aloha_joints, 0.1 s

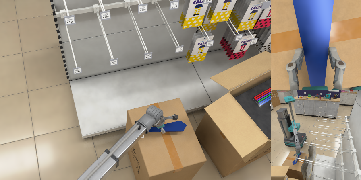R joints 58 194 187 -14 -75 -138, 497 -797 565, -5 -35 -94, -99 13 0, 42. Torso joints 248. Camera -122 -340 2102, 49 -21 -84, -29 -95 7
[1.011, 0.194, 0.187, -0.238, -1.301, -2.415, 0.60, 0.248]

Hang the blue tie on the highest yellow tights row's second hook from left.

[1.011, 0.194, 0.188, -0.238, -1.301, -2.415, 0.46, 0.266]
